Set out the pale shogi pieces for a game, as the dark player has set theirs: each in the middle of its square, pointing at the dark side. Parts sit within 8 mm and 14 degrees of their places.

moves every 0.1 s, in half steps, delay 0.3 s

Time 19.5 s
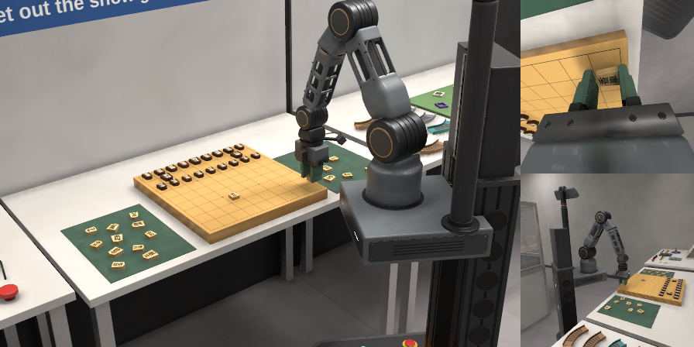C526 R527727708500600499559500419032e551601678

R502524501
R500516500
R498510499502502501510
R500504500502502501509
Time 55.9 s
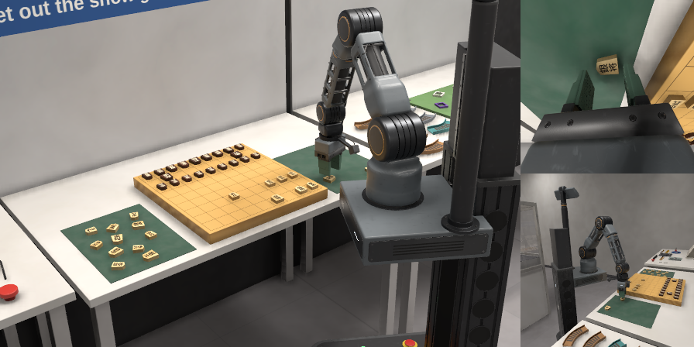C526 R543735736500600500436500423045e558611697

R500528500
R500532500
R500526500500500500481
R500516500
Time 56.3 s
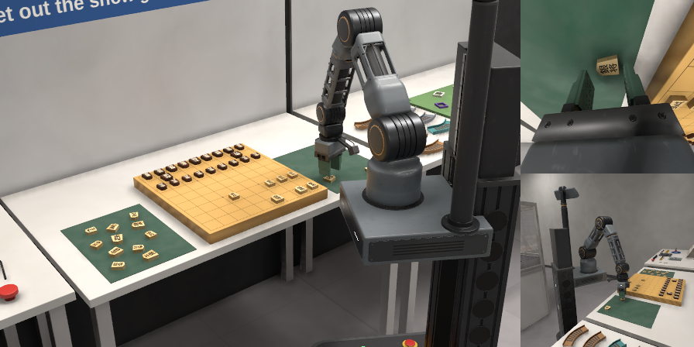C526 R543737736500600500435500424045e557613698

R500508500
hold
hold
hold
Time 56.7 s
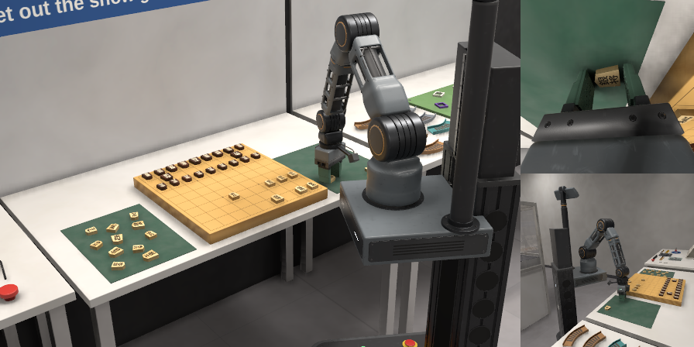C526 R543742736500600500435500424044e556616701

hold
R500474500500500500492
R498450499500498500500
R492434490500484500500
R482434476500466500500
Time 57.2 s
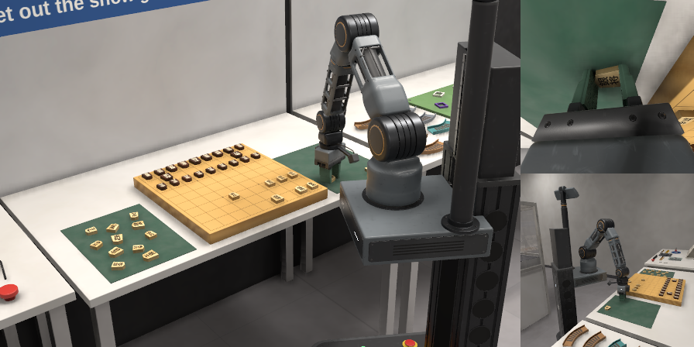C526 R543742736500600500435500424033e557615700

R463442454500448500500
R443456430498436499500
R430476417498430499500
R427492414497428501500
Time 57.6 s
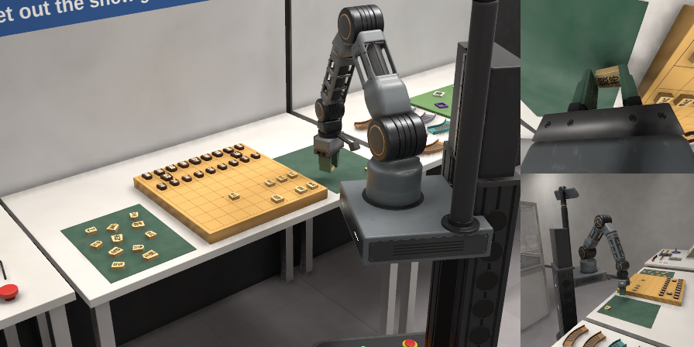C526 R541729733500600501449501414033e558605689

R426500412497428501500
R426502412499428502500
R430506417499428502500
R436510423499430502500
